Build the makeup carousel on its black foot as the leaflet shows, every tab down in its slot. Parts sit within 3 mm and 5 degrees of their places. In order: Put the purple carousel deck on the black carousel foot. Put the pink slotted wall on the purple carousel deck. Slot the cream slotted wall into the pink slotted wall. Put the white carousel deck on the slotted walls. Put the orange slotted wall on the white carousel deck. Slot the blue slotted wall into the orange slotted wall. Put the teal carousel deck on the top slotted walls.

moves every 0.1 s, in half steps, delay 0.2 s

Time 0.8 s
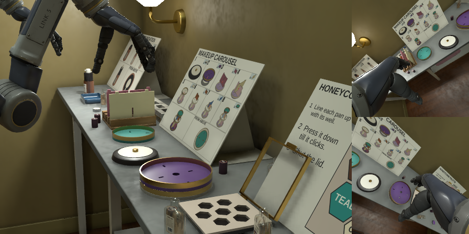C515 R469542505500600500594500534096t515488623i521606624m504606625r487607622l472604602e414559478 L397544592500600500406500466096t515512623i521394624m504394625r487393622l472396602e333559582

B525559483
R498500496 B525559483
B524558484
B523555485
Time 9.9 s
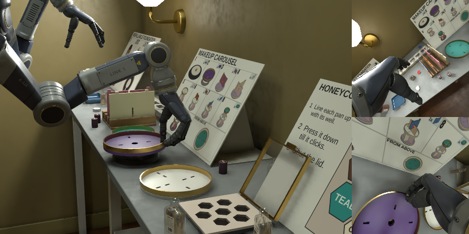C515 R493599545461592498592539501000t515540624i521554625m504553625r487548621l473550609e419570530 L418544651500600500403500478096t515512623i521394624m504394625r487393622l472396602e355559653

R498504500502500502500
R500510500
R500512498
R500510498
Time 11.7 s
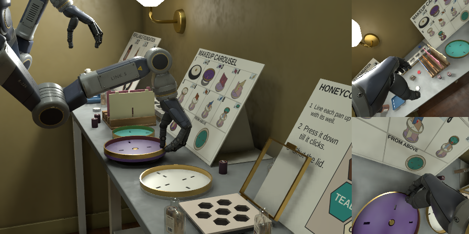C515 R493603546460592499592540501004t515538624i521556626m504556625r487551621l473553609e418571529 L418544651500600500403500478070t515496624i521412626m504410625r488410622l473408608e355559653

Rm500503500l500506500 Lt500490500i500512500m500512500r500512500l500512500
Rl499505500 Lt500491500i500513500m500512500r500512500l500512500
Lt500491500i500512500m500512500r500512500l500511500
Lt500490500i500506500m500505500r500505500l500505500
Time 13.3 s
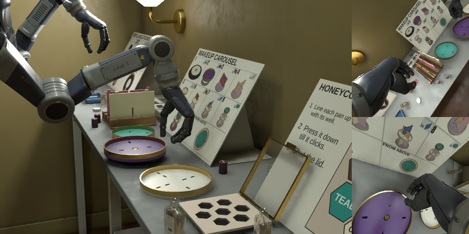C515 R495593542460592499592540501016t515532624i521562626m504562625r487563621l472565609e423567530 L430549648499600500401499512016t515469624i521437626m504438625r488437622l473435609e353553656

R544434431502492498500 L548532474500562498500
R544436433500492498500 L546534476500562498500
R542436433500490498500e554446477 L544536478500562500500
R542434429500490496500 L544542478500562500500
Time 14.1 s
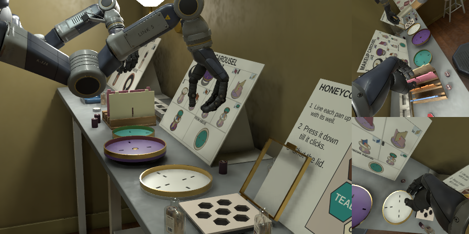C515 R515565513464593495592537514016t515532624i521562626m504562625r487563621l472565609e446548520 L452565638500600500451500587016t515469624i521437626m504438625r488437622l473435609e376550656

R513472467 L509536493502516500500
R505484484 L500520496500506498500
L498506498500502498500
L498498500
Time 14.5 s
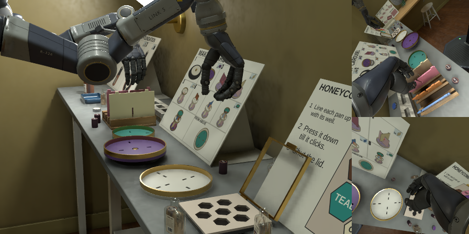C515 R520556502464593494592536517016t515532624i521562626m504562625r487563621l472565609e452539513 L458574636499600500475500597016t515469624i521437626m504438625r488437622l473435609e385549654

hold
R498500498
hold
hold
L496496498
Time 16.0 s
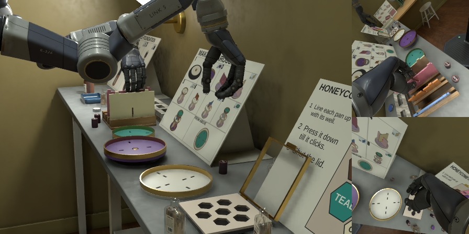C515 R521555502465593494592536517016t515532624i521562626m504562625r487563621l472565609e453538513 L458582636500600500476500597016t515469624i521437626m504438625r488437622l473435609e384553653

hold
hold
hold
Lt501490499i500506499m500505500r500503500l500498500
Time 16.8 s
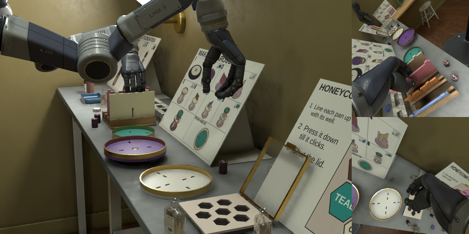C515 R521555502465593494592536517016t515532624i521562626m504562625r487563621l472565609e453538513 L458585636500600500476500597006t516462624i521442625m504441625r488439622l472434609e383554652

Lt500492498i500507498
Lt500489497i500508497m500505498
Lt500486495i499509496m500507497
Lt500485494m501508496
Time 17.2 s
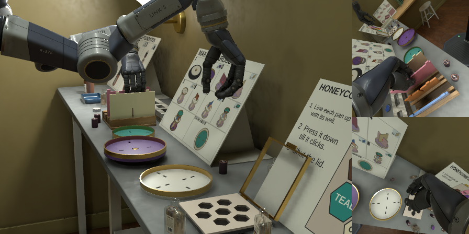C515 R521555502465593494592536517016t515532624i521562626m504562625r487563621l472565609e453538513 L458585636500600500476500597000t516460624i522444625m504446625r488440622l472433609e383554652

Li499509496m501509495
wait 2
L498490498
L498480498
L498468498
L498462498e507480509
L498462498e509478509
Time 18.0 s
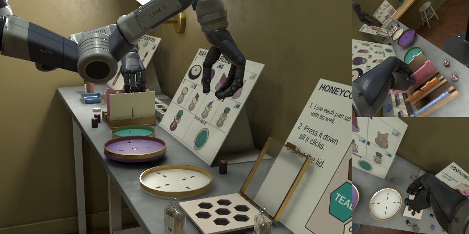C515 R521555502465593494592536517016t515532624i521562626m504562625r487563621l472565609e453538513 L458584636500600500476500597000t516459624i521445625m504447624r488440622l472433609e383554652

L498468498e509482507
L500480498
L500492498
hold
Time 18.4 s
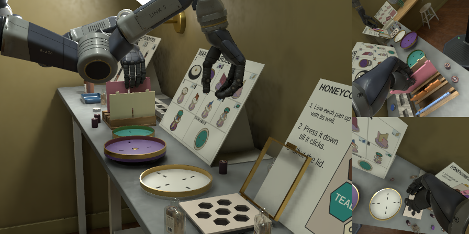C515 R521555502465593494592536517016t515532624i521562626m504562625r487563621l472565609e453538513 L458576636500600500476500597000t516459624i521445625m504447624r488440622l472433609e384550654

hold
L496478498
L496454496
L497430490e511454515
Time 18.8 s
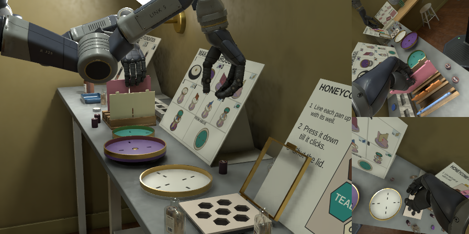C515 R521555502465593494592536517016t515532624i521562626m504562625r487563621l472565609e453538513 L458575636500600500476500597000t516459624i521445625m504447624r488440622l472433609e385549654

L500414482500498500500e510438519
L501412468500490500500e511448513
L502420448500482500500e514466505
L508436428500470500500e512482501
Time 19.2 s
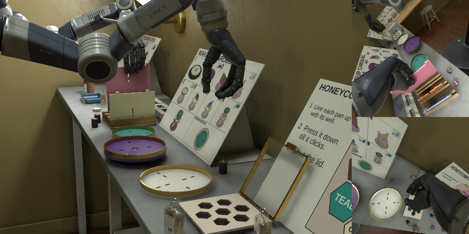C515 R521555502465593494592536517016t515532624i521562626m504562625r487563621l472565609e453538513 L458562634500600500476500597000t516459624i521445625m504447624r488440622l472433609e386541657

L511452413500462500500e510490499
L510468403500456500500e512494497
L509480398500452500500e514494495
L511494399498450500500e519494494
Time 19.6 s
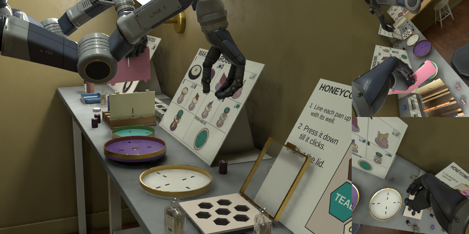C515 R521555502465593494592536517016t515532624i521562626m504562625r487563621l472565609e453538513 L460548620500600500456500590000t516459624i521445625m504447624r488440622l472433609e388536658

L512506401498450500500e529490488
L514514403500452502500e539488485
L514516405500452500500e550480478
L512518407498450500500e557476473
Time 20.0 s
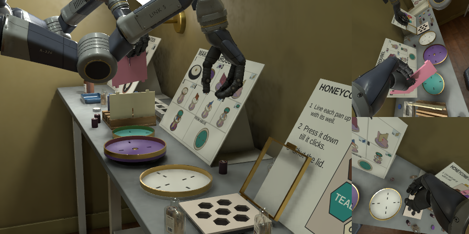C515 R521555502465593494592536517016t515532624i521562626m504562625r487563621l472565609e453538513 L463546598499600500427499568000t516459624i521445625m504447624r488440622l472433609e392534657

L510522410498450500500e566474461
L512526411500450500500e577474448
L514530407500450500500e584478433
L514536405500450500500e585486417
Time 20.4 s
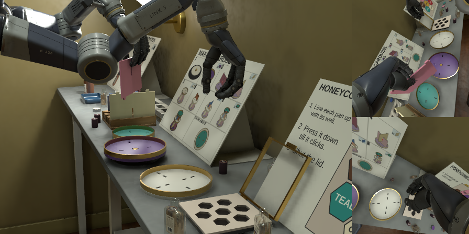C515 R521555502465593494592536517016t515532624i521562626m504562625r487563621l472565609e453538513 L466551578498600500407498538000t516459624i521445625m504447624r488440622l472433609e405529650

L514540409500452500500e578492406
L511550415500454500500e566504403
L511556423500458500500e554514404
L507560444500468500500e534524427
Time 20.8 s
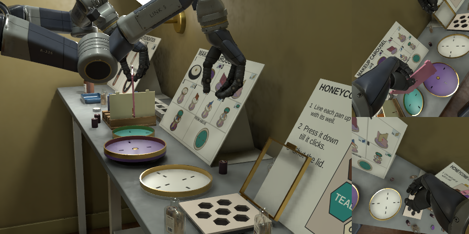C515 R521555502465593494592536517016t515532624i521562626m504562625r487563621l472565609e453538513 L470559558498600500400498502000t516460624i521445624m504447624r488440622l472433609e423525633

L501558468500476500500e516530455
L497550490e504526480
L496540500500496498500e498518498
L496522504
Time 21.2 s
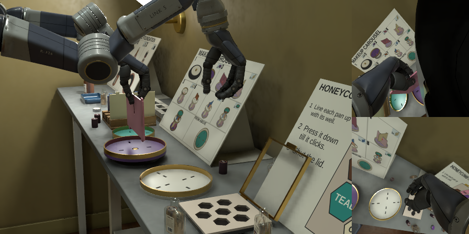C515 R521555502465593494592536517016t515532624i521562626m504562625r487563621l472565609e453538513 L472572545498600499403498476000t516460624i521445624m504447624r488440622l472433609e431529616

L496506502
hold
hold
hold
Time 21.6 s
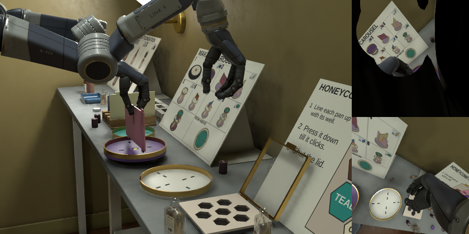C515 R521555502465593494592536517016t515532624i521562626m504562625r487563621l472565609e453538513 L471578545498600499403498475000t516460624i521445624m504447624r488440622l472433609e431532616

hold
L498498502
hold
L498498502
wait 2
R496500476500498498500
R496502450500496496500
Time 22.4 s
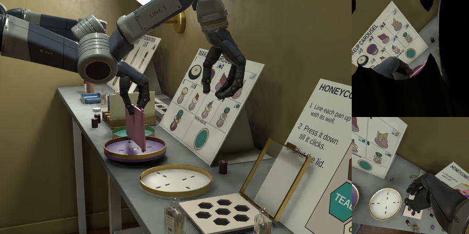C515 R521555502465593494592536517016t515532624i521562626m504562625r487563621l472565609e453538513 L471578545498600499403498475000t516460624i521445624m504447624r488440622l472433609e431532616

R496506425503494494500
R496508409503492492500
R494508403503490490500
R494510403503490490500e508506455
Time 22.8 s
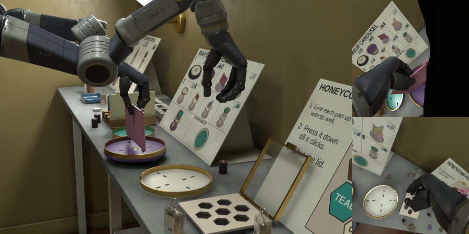C515 R521556492467594493592533520016t515532624i521562626m504562625r487563621l472565609e454540508 L471578546498600499403498475000t516460624i521445624m504447624r488440622l472433609e431532616

R492510403503490490500
R490506405503490490500
R490508407501490490500
R492508409501490490500
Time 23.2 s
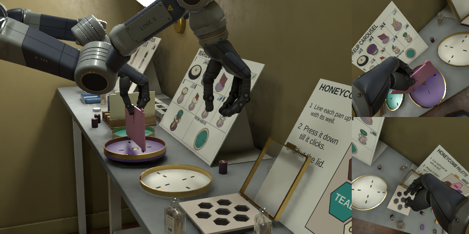C515 R520558471475597494593526527016t515532624i521562626m504562625r487563621l472565609e455542498 L471578545498600499403498475000t516460624i521445624m504447624r488440622l472433609e431532616

R493508415503492492500
R494506425503494494500
R495504443501496494500
R497502460500496496500
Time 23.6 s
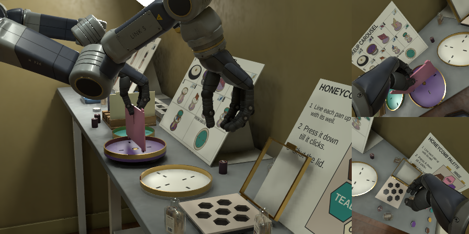C515 R519561450482598494592519534016t515532624i521562626m504562625r487563621l472565609e456542485 L471578545498600499403498475000t516460624i521445624m504447624r488440622l472433609e431532616

R498500480
hold
hold
hold
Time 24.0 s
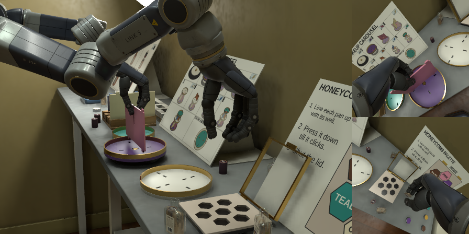C515 R519562441484599494591517537016t515532624i521562626m504562625r487563621l472565609e456540478 L471578545498600500403498475000t516460624i521445624m504447624r488440622l472433609e430532616

hold
R496496504
hold
R496498504
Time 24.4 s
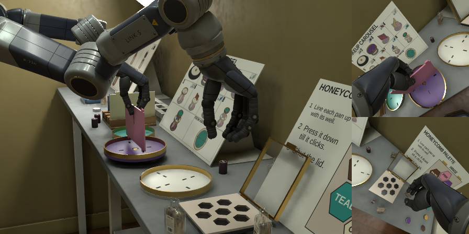C515 R519562441484599494591517537016t515532624i521562626m504562625r487563621l472565609e456540478 L471578545498600500403498475000t516460624i521445624m504447624r488440622l472433609e431532616

hold
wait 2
L498500502498502502500
L498504502496504502500
L498504504496504502500
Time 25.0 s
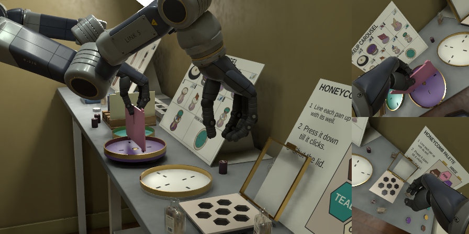C515 R519562441484599494591517537016t515532624i521562626m504562625r487563621l472565609e456541478 L471578545498600500403498475000t516460624i521445624m504447624r488440622l472433609e431532616

L498506504498504502500
L498508504498504502500
L498512502
L498514502
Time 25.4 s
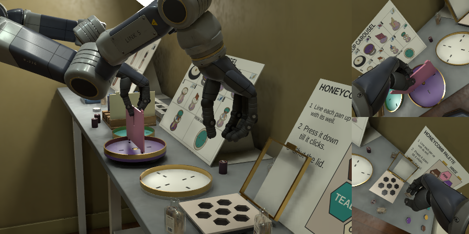C515 R519562441484599494591517537016t515532624i521562626m504562625r487563621l472565609e456541478 L471579546497600497403496478000t516460624i521445624m504447624r488440622l472433609e430533618

L498512502
L496512502
L496512502
Lt498495498i499506498m500500501
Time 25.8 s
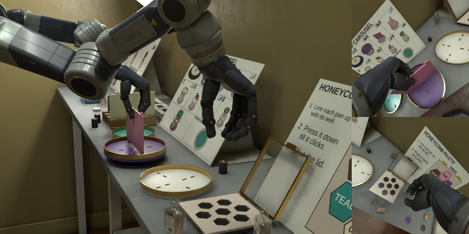C515 R519561441484599494591517537016t515532624i521562626m504562625r487563621l472565609e456541478 L471581546497600497402496479000t516460624i521445624m504448623r488440622l472433609e429534619

Lt499492497
L496510502t499489496
L496502504t500485495
L494494503t500483493m500503498
